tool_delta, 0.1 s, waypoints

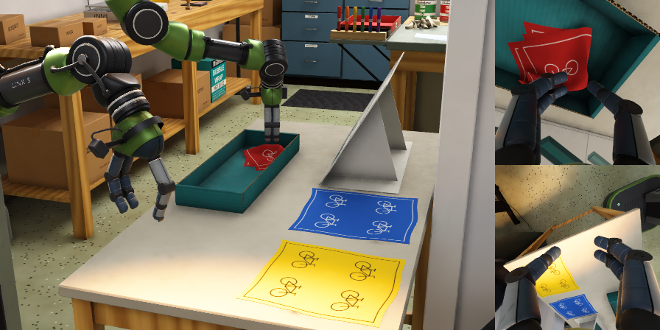R -171 423 1004, 0 100 0, -79 0 61, 50, tips 0 -34 146, 12 33 147, -12 33 147. L 59 558 1820, 0 100 0, 0 0 100, 30, tips 0 24 146, 12 -23 146, -12 -23 147. Base. Camera 621, 0 34 94, 100 1 0

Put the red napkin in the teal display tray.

R501500500499500499501t500499500i500500500m500500500 L500503522499500497501t500500500i500500500m500500500 B500500500
